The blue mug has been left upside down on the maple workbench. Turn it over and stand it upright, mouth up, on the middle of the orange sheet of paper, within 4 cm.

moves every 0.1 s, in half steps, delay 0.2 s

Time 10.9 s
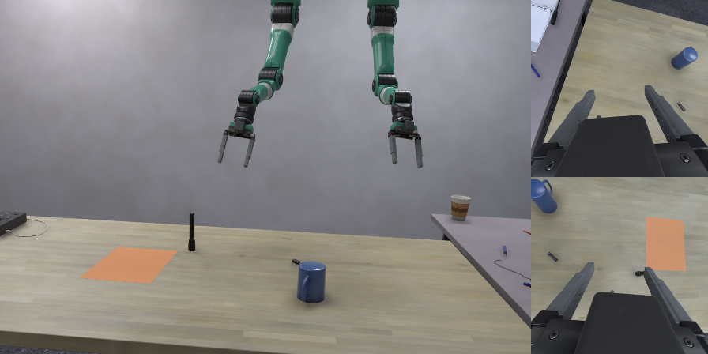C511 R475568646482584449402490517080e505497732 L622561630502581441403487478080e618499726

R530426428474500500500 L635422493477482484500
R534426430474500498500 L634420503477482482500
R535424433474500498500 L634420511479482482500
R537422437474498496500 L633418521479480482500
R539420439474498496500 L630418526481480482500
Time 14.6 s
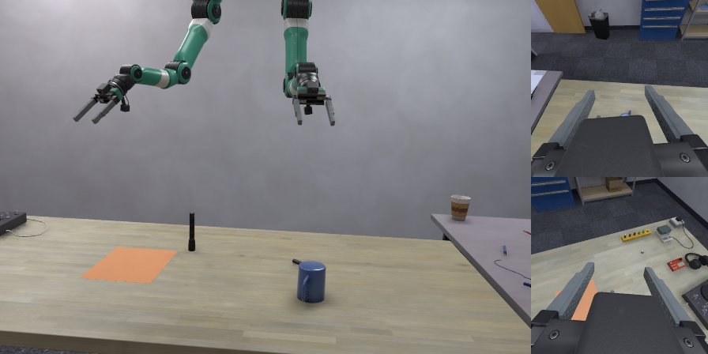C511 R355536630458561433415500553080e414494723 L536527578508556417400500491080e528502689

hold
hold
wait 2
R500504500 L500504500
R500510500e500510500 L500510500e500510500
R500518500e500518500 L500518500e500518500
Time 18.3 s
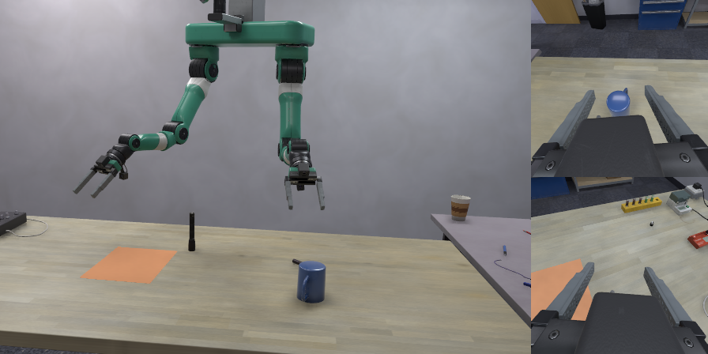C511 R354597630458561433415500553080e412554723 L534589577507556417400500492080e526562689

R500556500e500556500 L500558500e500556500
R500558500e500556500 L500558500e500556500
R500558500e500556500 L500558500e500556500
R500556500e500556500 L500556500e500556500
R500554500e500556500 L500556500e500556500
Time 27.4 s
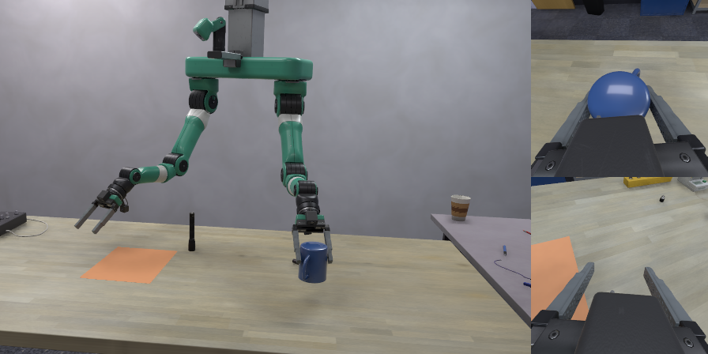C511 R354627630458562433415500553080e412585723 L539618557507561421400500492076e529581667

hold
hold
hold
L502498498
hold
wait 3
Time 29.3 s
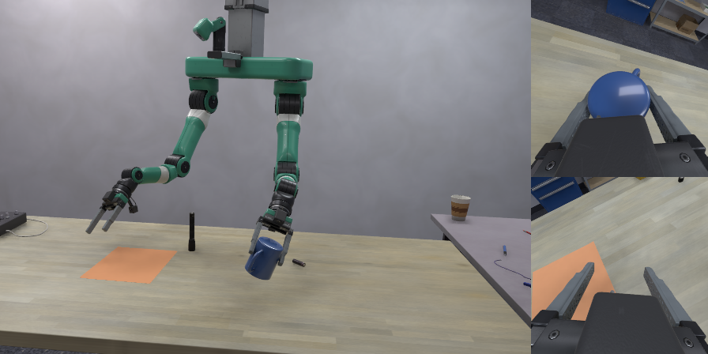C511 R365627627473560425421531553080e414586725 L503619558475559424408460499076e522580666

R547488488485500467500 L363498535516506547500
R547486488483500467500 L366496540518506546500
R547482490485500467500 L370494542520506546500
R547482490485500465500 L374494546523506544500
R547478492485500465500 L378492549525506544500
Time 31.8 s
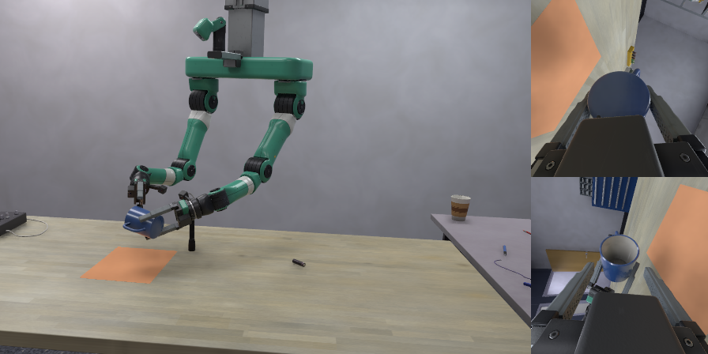C511 R402606623524526406489596524080e419591732 L410614600412530463495417444076e497578671

hold
hold
R500500498
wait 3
R509506469
R515514437500502500500
R521520413
R519522413
R518520425
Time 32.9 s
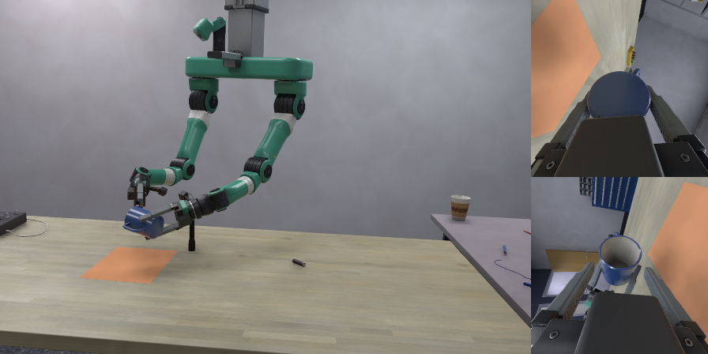C511 R403607619524526406489596524080e418590730 L410615600412530463495417444076e497578671

R515518437
R512516451
R509512461
R504508472
R503504482
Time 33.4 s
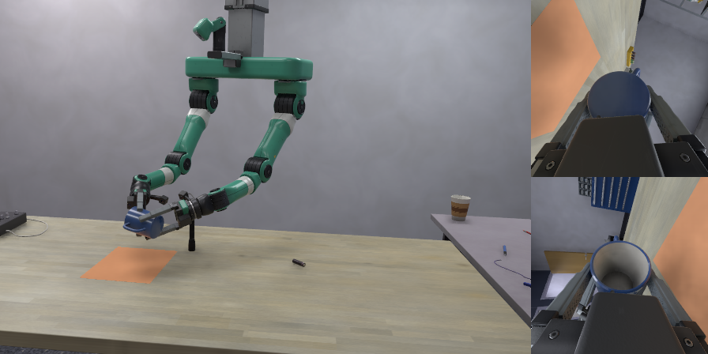C511 R407611603523526406490596524080e416582717 L410614600412530463495417444076e497578671

R503502490
hold
hold
R500500500500500500460
R498500500500500500460
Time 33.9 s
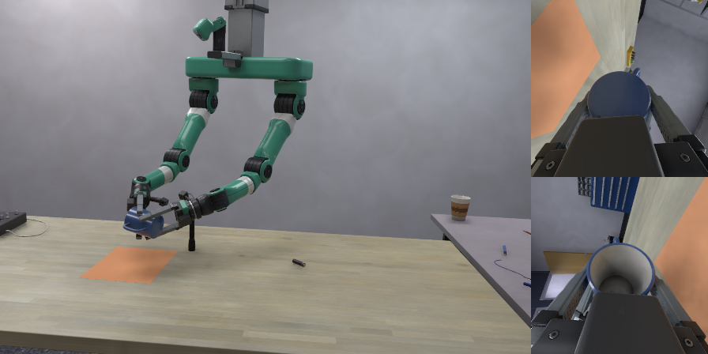C511 R408612600523526406489596524080e415578712 L410614600412530463495417444076e497578671

R500500500500500500460
R500500498500500500490
R500498498500500500490
R500498498500500500490
hold
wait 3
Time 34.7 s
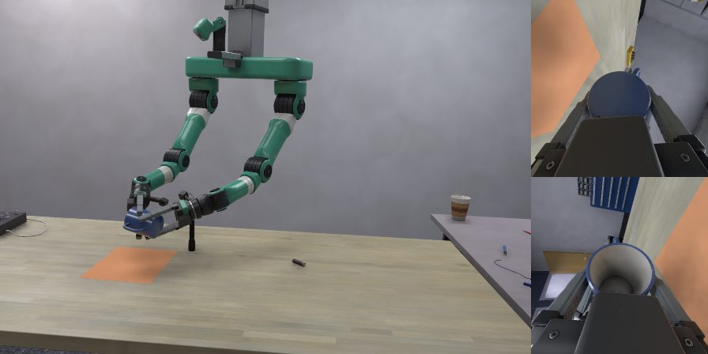C511 R408612600523526406489596524079e415578712 L410614600412530463495417444076e497578671

L500502500500500500514
hold
L512496505
L535488515
L566478527
L593468537
R498502502502500506500 L603464542
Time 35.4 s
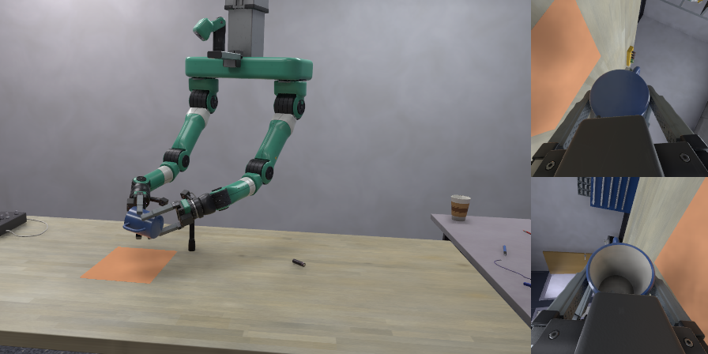C511 R408612600523526406489596525079e415578712 L413613601412530463495417444080e498580673

R494508504503498514500 L597466540
R490514505506496527500 L574474532
R485518509509494537500
R483518509511492543500 L515492507
R483516511510492545500
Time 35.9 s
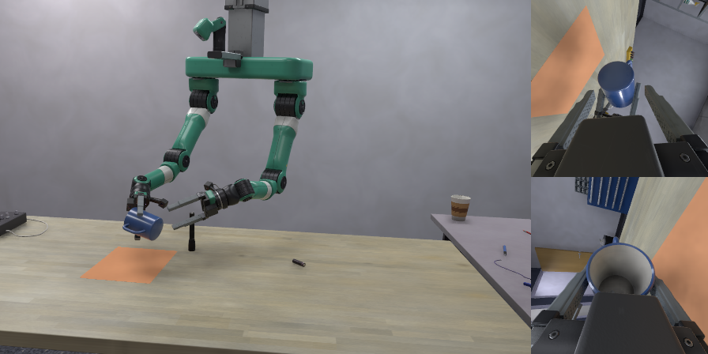C511 R407613601522530407480594526079e415578712 L431607609412531463495417444080e511591686

R483512511510492547500
R483510511510492547500
R483508511512492547500
R483508509512490547500
R483508509510492547500
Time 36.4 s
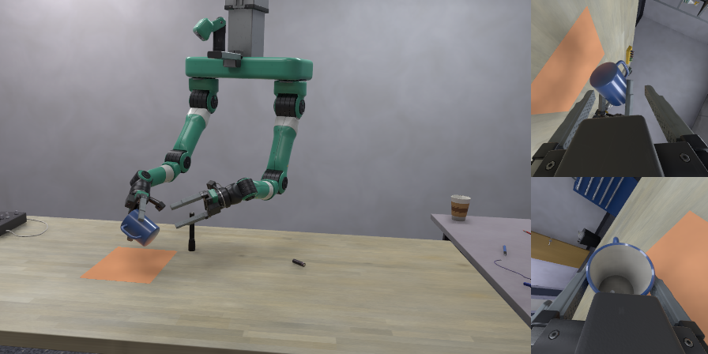C511 R403617603515544411450581531079e416580714 L432607609412530463495417444080e512592687

R483508509510492547500
R483508509510492547500
R483508509510492547500
R483510509512490547500
R485512509512492547500
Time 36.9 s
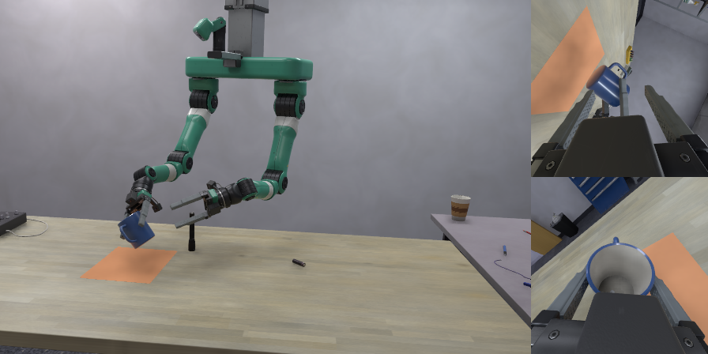C511 R400619605503554416424557533079e418581714 L432607609412530463495417444080e512592687

R487516507512492547500
R487520507510492547500
R488526505510490547500
R488532505510490547500
R490538505511492541500
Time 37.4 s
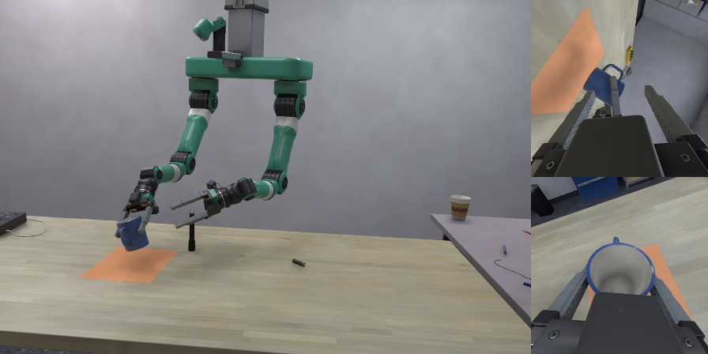C511 R397622606489559420408525531079e421581714 L432607609412530463495417444080e512592687

R492546505508494531500
R496550504505498518500
R496550502
R498542502502500504500
R500530500
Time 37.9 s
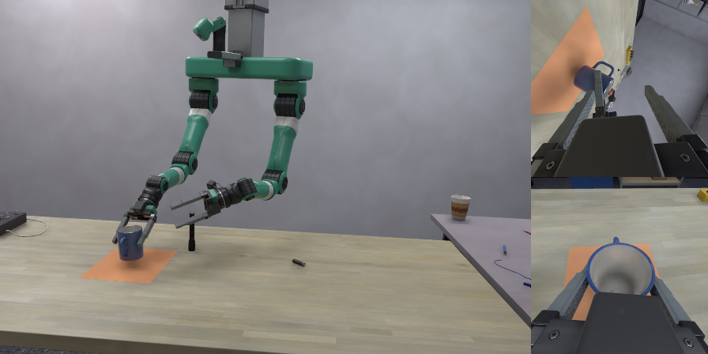C511 R395631607478560423404501528079e423581713 L432607609412530463495417444080e512592687

R500516500
hold
hold
hold
R502506502502500498514
hold
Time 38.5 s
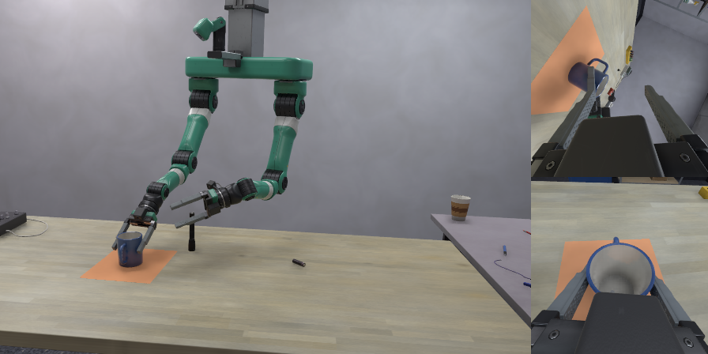C511 R395635607477560423404500528079e423580711 L432607609412530463495417444080e512592687

R502504504
R503502512
R506502527
R513502543
R516498557
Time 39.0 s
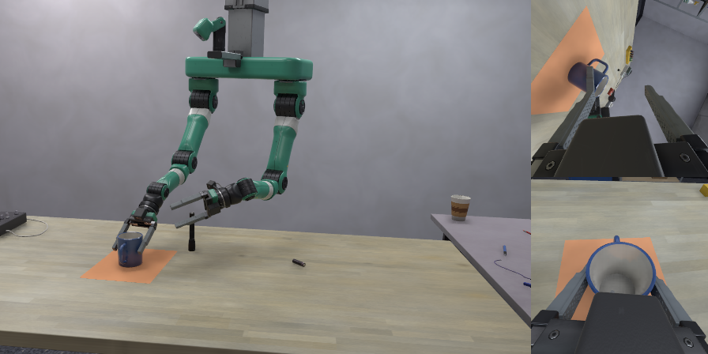C511 R395636608478560423404500528080e423580712 L432607609412530463495417444080e512592687

R521488570
R522474576
R524452580
R522432576496500500500
R518410558488500503500
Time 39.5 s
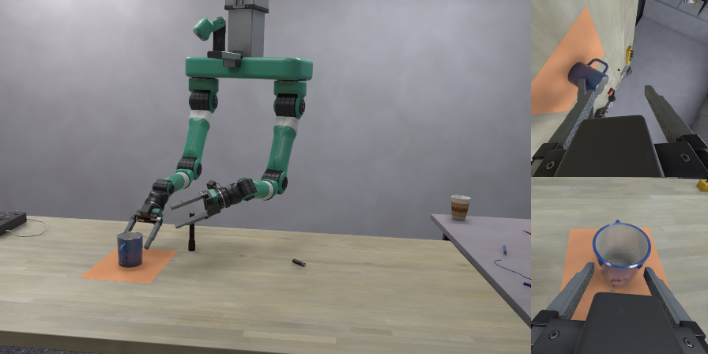C511 R398634619478561424404500528080e427589725 L432607609412530463495417444080e512592687

R511396533480500504500
R507398515477498506500
R504414504479498506500
R500444502486500505500
hold
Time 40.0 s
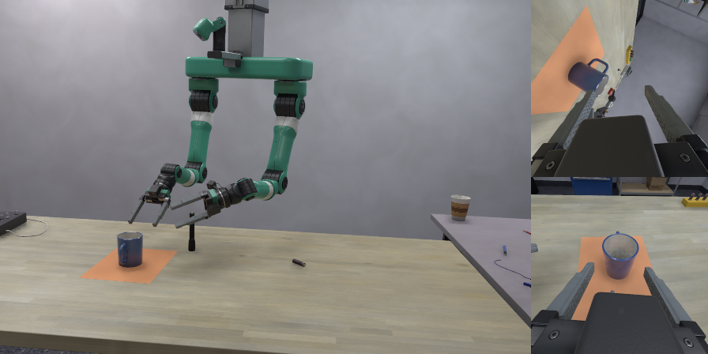C511 R402617630477554419404501527080e430595738 L432607609412530463495417444080e512592687

R500490498
hold
hold
hold
hold
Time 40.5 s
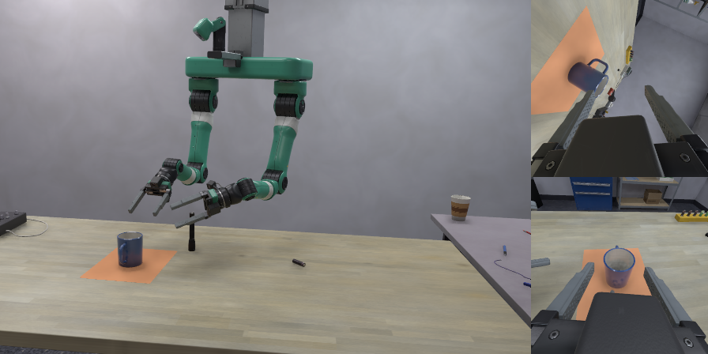C511 R402610630476548416404500527080e431595740 L432607609412530463495417444080e512592687

hold
hold
hold
hold
hold
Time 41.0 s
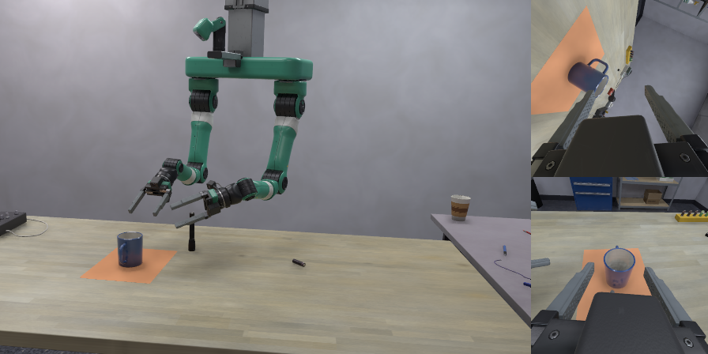C511 R402610630476548416404500527080e431595740 L432607609412530463495417444080e512592687

hold
hold
hold
hold
hold
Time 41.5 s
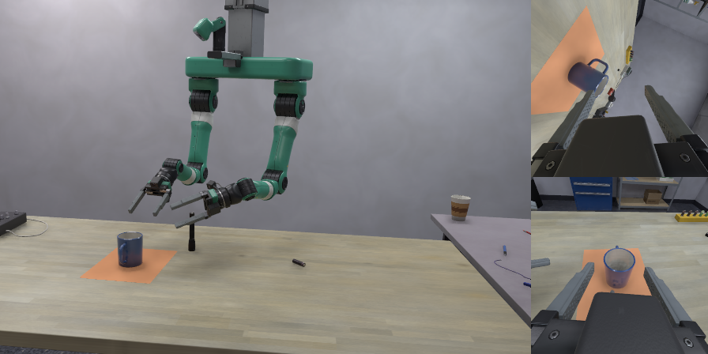C511 R402610630476548416404500527080e431595740 L432607609412530463495417444080e512592687

done
